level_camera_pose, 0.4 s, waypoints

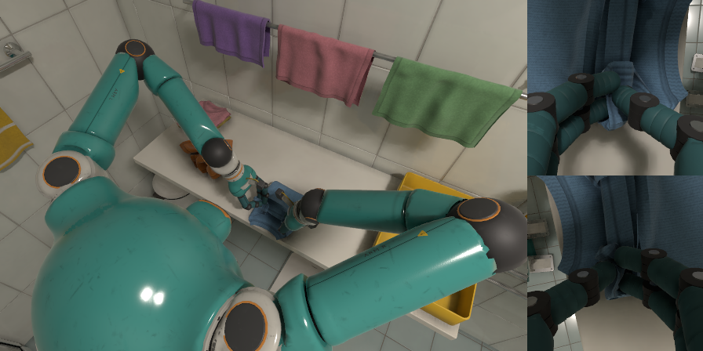R 54 751 416, -20 91 37, 65 -16 75, 0, tips 0 -8 144, 12 8 146, -12 10 146. L -28 751 481, 42 91 -2, -51 22 -83, 0, tips 0 6 144, 12 -5 145, -12 -8 146. Base. Camera 1667, -2 79 61, 100 2 0
R513688354480591537565484575000t500500500i500500500m500500500 L493688370542591498449522417000t500500500i500500500m500500500 B500500500

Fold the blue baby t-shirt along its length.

R514688354476593528562493578017t500491502i500508502m500506501 L493688371536593490444513418015t500509502i500490502m500493500
